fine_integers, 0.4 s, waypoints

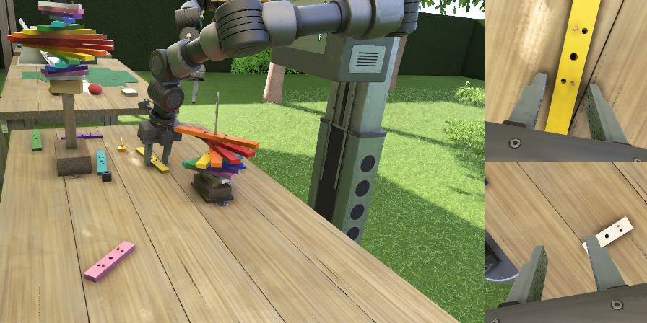R 383 -293 133, 19 38 -91, 89 -45 0, 42. L 551 -42 17, 5 -25 -97, -99 -15 -1, 42. Base. Camera 817 972 427, -44 -82 -36, -89 44 9
38305,-29289,13342,-24370,-14987,-5392,4203,55150,-4175,1689,22497,-19278,2999,4214,0,0,0

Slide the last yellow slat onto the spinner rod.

38299,-29293,13342,-24369,-14988,-5393,4204,55154,-4180,1722,22559,-19113,3014,42,-3,-1,-9
